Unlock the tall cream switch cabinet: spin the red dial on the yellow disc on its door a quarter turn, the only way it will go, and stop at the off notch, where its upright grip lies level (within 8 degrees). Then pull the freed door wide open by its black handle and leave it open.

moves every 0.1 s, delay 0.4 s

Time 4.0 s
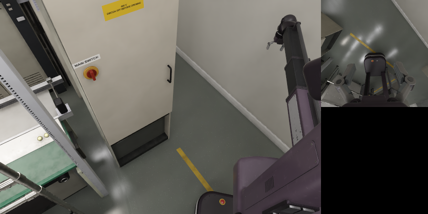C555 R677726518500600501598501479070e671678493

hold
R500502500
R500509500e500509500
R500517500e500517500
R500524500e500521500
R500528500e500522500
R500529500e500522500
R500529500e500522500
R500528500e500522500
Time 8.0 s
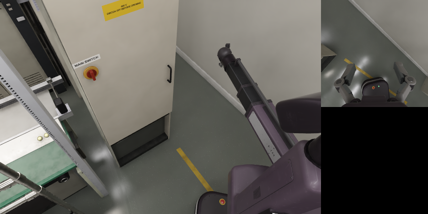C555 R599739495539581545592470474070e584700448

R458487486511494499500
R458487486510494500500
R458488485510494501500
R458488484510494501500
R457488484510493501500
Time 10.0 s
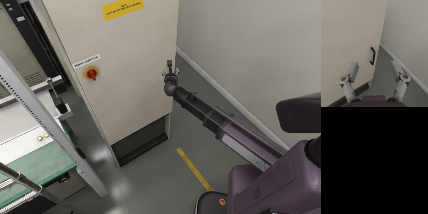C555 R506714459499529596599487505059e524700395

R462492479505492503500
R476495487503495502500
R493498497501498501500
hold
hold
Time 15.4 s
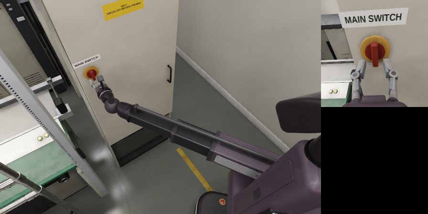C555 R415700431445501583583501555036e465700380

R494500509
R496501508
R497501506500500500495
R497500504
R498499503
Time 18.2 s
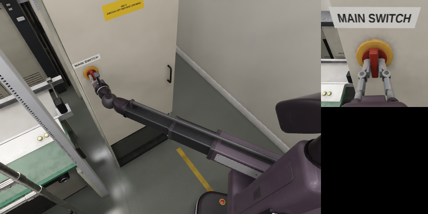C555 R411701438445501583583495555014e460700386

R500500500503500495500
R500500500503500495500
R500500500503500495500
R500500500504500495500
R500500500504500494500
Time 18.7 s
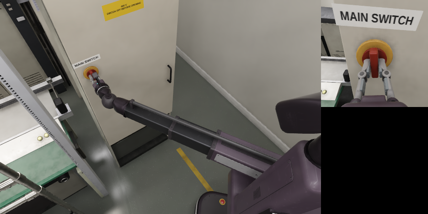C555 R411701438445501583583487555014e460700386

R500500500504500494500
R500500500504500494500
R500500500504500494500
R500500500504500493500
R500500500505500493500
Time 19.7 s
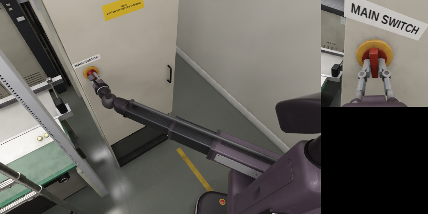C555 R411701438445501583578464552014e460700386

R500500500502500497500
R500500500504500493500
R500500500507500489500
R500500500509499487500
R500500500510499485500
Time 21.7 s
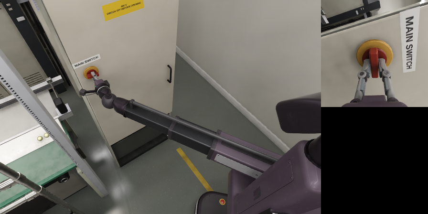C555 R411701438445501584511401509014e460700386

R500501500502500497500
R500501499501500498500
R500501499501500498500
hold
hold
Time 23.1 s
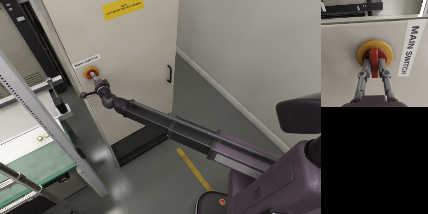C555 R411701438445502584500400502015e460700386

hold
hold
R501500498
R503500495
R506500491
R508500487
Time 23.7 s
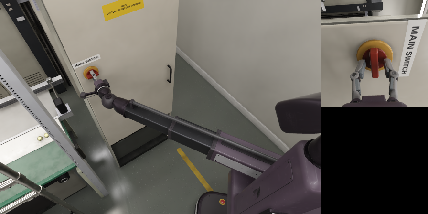C555 R411701438445501584500400502035e460700386

R511500483
R513500481
R510500487
hold
hold
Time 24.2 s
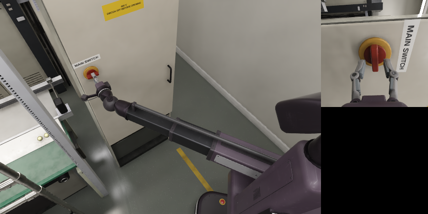C555 R416701431445502584500400502035e464700381

hold
R500500500
R504500497
R514500490499500502500
R524500487497500505500
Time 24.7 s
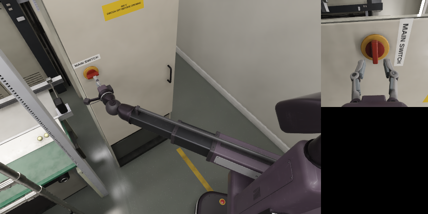C555 R417701429445502584500400502035e466700378

R530499491494501509500
R531500499492503512500
R530500505492503513500
R528500509492503514504
R528500511491503514500
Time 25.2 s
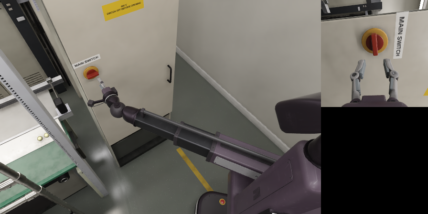C555 R428701424446502584510401508035e475700374

R527500513491503514500
R525500514492503515497
R526499515492503515500
R527500514492503514500
R527500515492503514500
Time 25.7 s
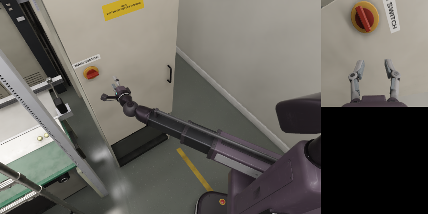C555 R442701429450502587533408521039e488700376

R527500516492503515500
R527500518492504515500
R527500519493504515500
R528500520493503515505
R529500521493503515500
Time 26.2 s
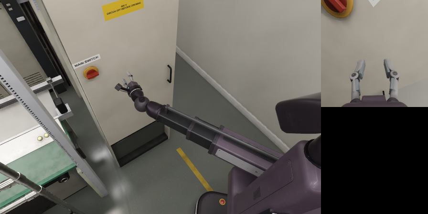C555 R456701437454501589558425531037e499700381

R530499522493503515500
R531499523494503515497
R532500524494503515500
R533500526494503515500
R534500527494503515500
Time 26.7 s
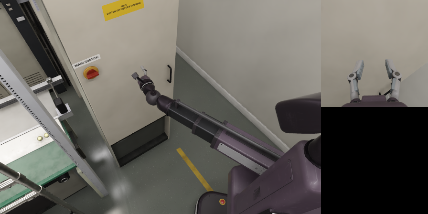C555 R473701449460501592580452536042e511700389

R536500527494503514500
R538500526495503513500
R537499526496503512500
R535499525496502510504
R533500525497502509500
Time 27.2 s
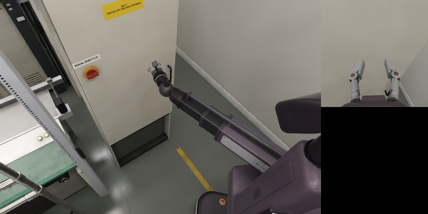C555 R490701462464501593591478535039e525700400

R531500523498501507500
R529500521499501505500
R525500518499501503500
R520500515
R515500511
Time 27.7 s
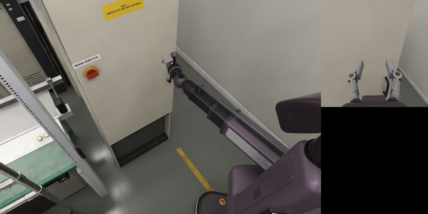C555 R511700477467500594594498533043e540700410

R511500507500501501503
R507500504500501501503
R503500502500500500503
R501500501500500500496
hold
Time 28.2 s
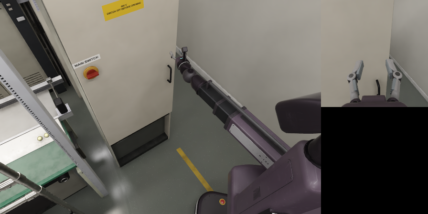C555 R520700483468500595595501532047e548700416

hold
hold
hold
hold
R500503500
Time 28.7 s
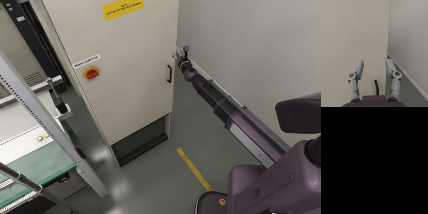C555 R520700483468500595595501532042e549700417

R500508500e500507500
R500512500e500512500
R500516500e500516500
R500520500e500519500
R500524500e500522500
R500528500e500522500
R500528500e500522500
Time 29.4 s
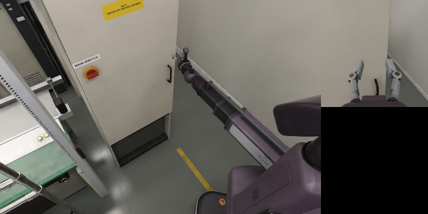C555 R520704483468500595595501532042e549705417

R500527500e500522500
R500525500e500522500
R500525501e500522500
R500526500e500522500
R500525500e501522500
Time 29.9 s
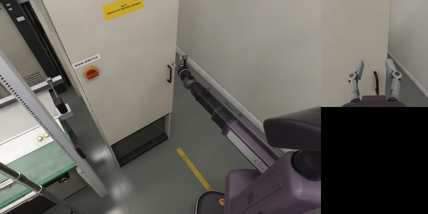C555 R520717483468502595595501532042e549718417

R500525500e501522500
R500525500e501522500
R500525500e501522500
R500525500e501522500
R500525500e501522500
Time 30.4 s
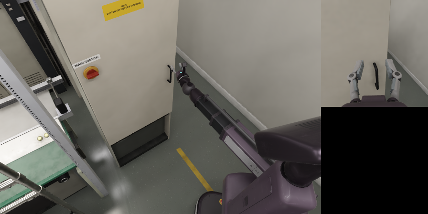C555 R520730483468502595595501532042e549730417

R500525500e501522500
R500526500e501522500
R500525500e501522500
R500525500e501522500
R500525501e501522500
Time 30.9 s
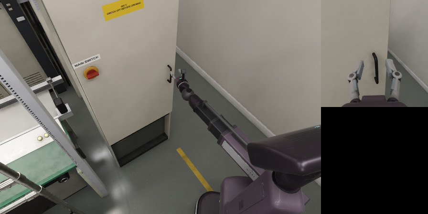C555 R520744483468502595595501532042e549743417

R500525501e501522500
R501525500e501522500
R501524500e501522500
R500523500e500522500
R499522500e500522500
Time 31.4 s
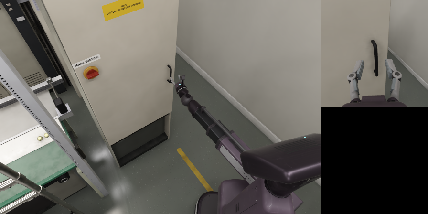C555 R520755483468502595595501532042e549755417

R500517500e500520500
R500512500e500514500
R500506500
R500502500
hold
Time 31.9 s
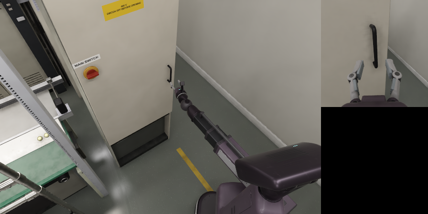C555 R520767483468501595595501532042e549767417

hold
hold
R499500503500500500497
R498500508500500500494
R495500514
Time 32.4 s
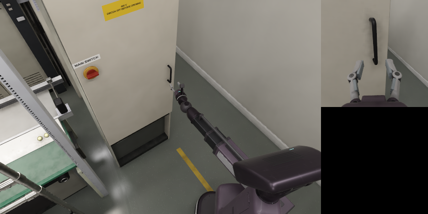C555 R520769483468500595595501532042e549769417

R493500518500500500497
R493500522
R493500524500500500497
R493500524
R493500522
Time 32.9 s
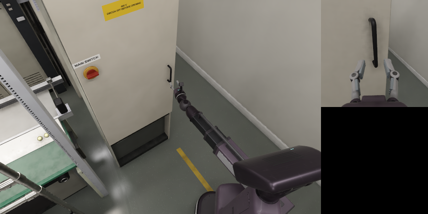C555 R518769490468500595595501532033e547769422

R494500519500500500497
R496500515500500500495
R497500511
R497499508
R497499506
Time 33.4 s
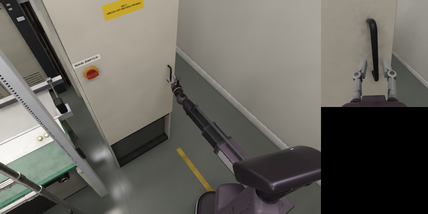C555 R514769502468500595595501532025e543769434

R499500504
hold
R500500500500500500503
R500500500500500500476
hold
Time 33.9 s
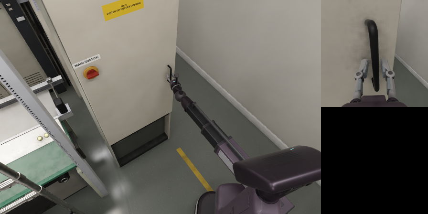C555 R513769505468500595595501532024e541769438

hold
hold
hold
hold
hold
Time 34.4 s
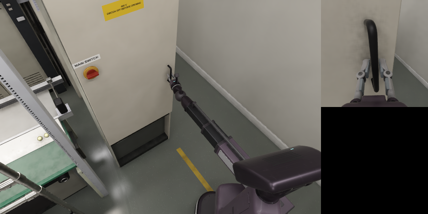C555 R513769505468500595595501532011e541769438

hold
R499500499
R500500498
R501500497
R501500496500501500500
R502500495
R503500493500501500500
R504500492500501500500
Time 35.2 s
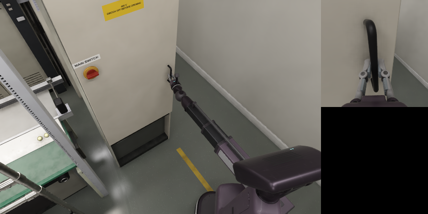C555 R513769505469500595595501531011e542769438

R505500491500502500500
R505500491
R504500491
R504500492500501500500
R503500492500501500500
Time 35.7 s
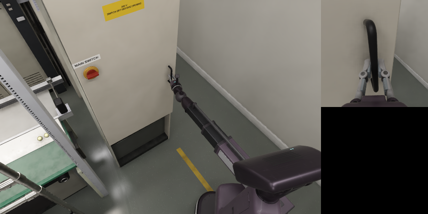C555 R515769503470500596596501530011e542769436

R503500493500501500500
R503500493500501500500
R502500495
hold
hold
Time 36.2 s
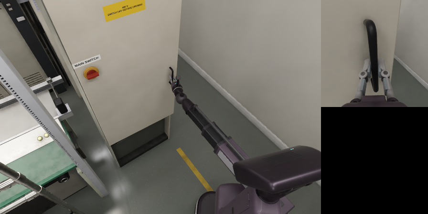C555 R516769500473500596596500527011e543769432

hold
R500500498500500500500
R501500495500501500500
R503500492500502500500
R504500488500502500500
R506500484500503500500
R507500481500504500500
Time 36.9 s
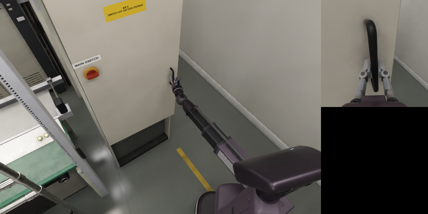C555 R517769498474500597597500526011e543769430

R508500478500505500500
R509500476500505500500
R508500474500505500500
R507500474500505500500
R507500474500505500500
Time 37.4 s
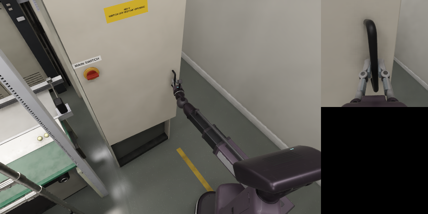C555 R521769490481500598598500519011e544769422

R507500474500505500500
R506500475500505500500
R505500475500505500500
R504500475500505500500
R503500474500505500500
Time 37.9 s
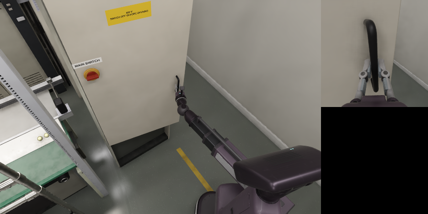C555 R526769476491500600600500509011e545769408

R503500475500505500500
R502500476500505500500
R501500476500504500500
R501500478500504500500
R500500482500503500500
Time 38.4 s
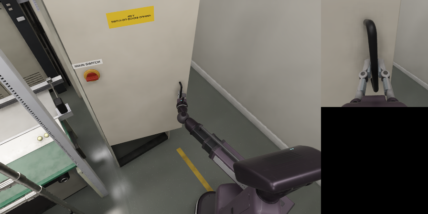C555 R529769464500500600600500500011e545769396

R499500486500502500500
R499500490500501500500
R498500494
R498500497500500500500
hold
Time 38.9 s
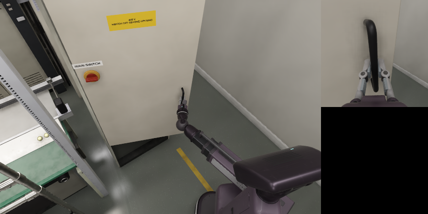C555 R531769453508500600600500492011e544769386

hold
R499500499500500500500
R500500497
R501500493500501500500
R502500490500502500500
R502500486500503500500
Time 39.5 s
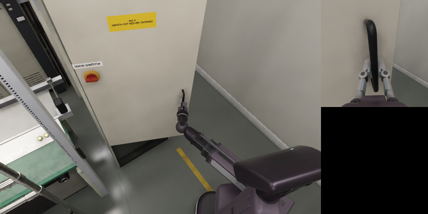C555 R531769450509500600600500491011e544769385

R502500483500504500500
R502500479500504500500
R502500477500505500500
R502500474500506500500
R501500473500506500500
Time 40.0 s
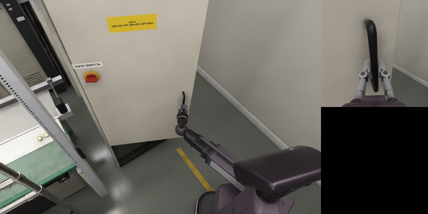C555 R532769444514500599599500486011e543769379

R501500472500506500500
R501500472500506500500
R500500473500505500500
R500499474500505500500
R499499474500505500500
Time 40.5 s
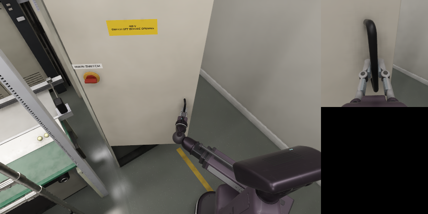C555 R532769430524500597597500476011e540769368

R498499473500505500500
R498499473500504500500
R497499474500503500500
R496499474500503500500
R496499474500503500500
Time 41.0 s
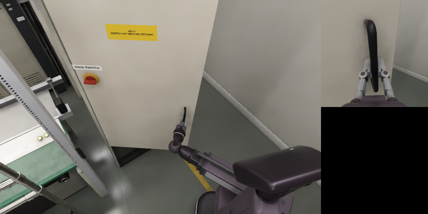C555 R530769413535500594594500465011e536769356

R495499474500503500500
R494499474500502500500
R494499475500501500500
R493499475
R493499474
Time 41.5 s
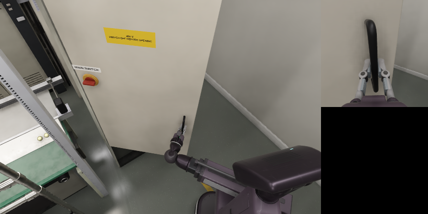C555 R527769400540500592592500460011e531769345

R492499474500499500500
R491499475500498500500
R491499476500497500500
R490499475500497500500
R489499475500497500500
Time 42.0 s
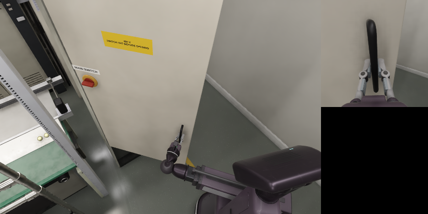C555 R523769386541500591591500459011e527769334

R489499476500497500500
R489499479500496500500
R490499482500496500500
R491499484500496500500
R493499487500497500500
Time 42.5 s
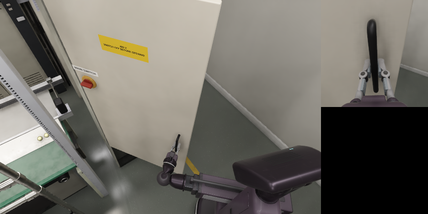C555 R516769372536500593593501464011e524769322

R495499491500497500500
R497499494
R498499496
hold
hold
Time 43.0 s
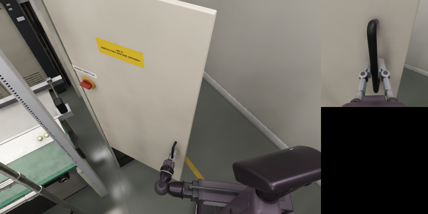C555 R512769364531500595595501469011e522769315

hold
R499499498500499500500
R498499496
R496499493500498500500
R495499491500497500500
R493499488500496500500
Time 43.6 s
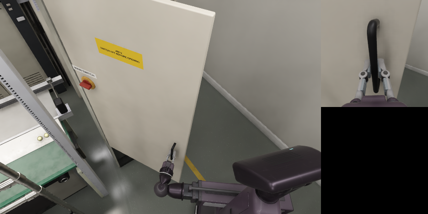C555 R511769363530500595595501470011e521769314

R490500485500496500500
R488500482500496500500
R486500481500495500500
R485500481500495500500
R485500481500495500500
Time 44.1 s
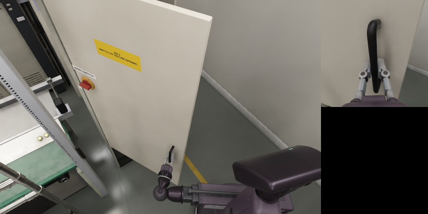C555 R507769357525500597597501475011e520769309

R484500481500495500500
R484500481499494500500
R485500482499495499500
R484500482500495499500
R483500482500495500500
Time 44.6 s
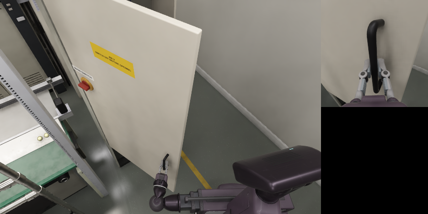C555 R498769347517499599599501483011e515769300

R482500482500496500500
R482500483500496499500
R481500484500496499500
R481500484500497500500
R481500485500497500500
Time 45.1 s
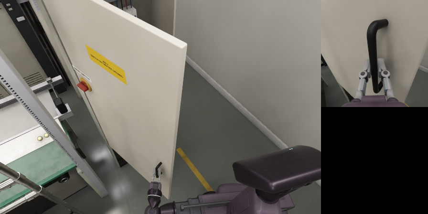C555 R489769337509500600600501491011e510769292

R482500487500497499500
R484501489500497499500
R487501491
R490501494
R494501496499499500500
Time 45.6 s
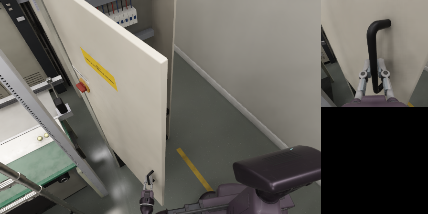C555 R478769327503500600600501497011e502769284

R496501498
hold
hold
hold
hold
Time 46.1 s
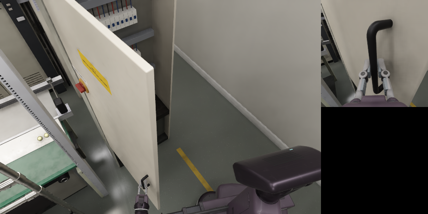C555 R474769324502499600600501498011e498769281

R498501499
R496501498499499499500
R495501497
R495501497
R494501497
R494501497499499500500
R495501498
